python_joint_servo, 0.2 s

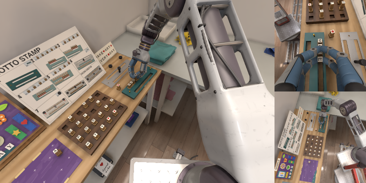R joints -13 57 78 25 74 -59, 802 229 49, -50 31 -81, 52 85 0, 0, tips 18 -3 146, 18 7 146, -18 11 146, -18 -13 146. Torso joints 430. Base. Head 2 52. Camera 278 193 578, 61 2 -79, 4 -100 0
arm.servo_j([-0.227, 1.000, 1.355, 0.443, 1.296, -1.024])
arm.gripper.move(0.000)
arm.move_thumb(0.018, -0.003, 0.146)
arm.move_index(0.018, 0.007, 0.146)
arm.move_middle(-0.018, 0.011, 0.146)
arm.move_ring(-0.018, -0.013, 0.146)
torso.move(0.430)
base.move(0.000, 0.000, 0.000)
head.move(0.040, 0.910)

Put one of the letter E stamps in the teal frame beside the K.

arm.servo_j([-0.228, 1.013, 1.347, 0.445, 1.295, -1.026])
arm.move_thumb(0.018, 0.012, 0.137)
arm.move_index(0.018, -0.016, 0.133)
arm.move_middle(-0.018, -0.011, 0.134)
arm.move_ring(-0.018, 0.010, 0.134)
head.move(0.042, 0.910)
